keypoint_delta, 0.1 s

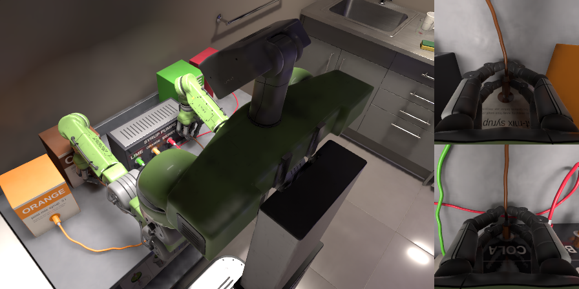R -76 967 953, 2 100 -3, -70 0 -72, 1, tips 19 -10 147, 18 8 147, -18 13 145, -18 -14 145. L -412 966 716, 5 100 -4, -71 0 -70, 2, tips 19 8 148, 18 -10 147, -18 -14 146, -18 13 146. Base. Camera 1025, 3 73 68, 100 -4 0

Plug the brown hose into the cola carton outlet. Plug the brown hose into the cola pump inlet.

R494497506495501499502501505t500531481i500460472m500465478r500535479 L499500501504500503498500496t500469481i500541472m500536478r500463477 B500500500
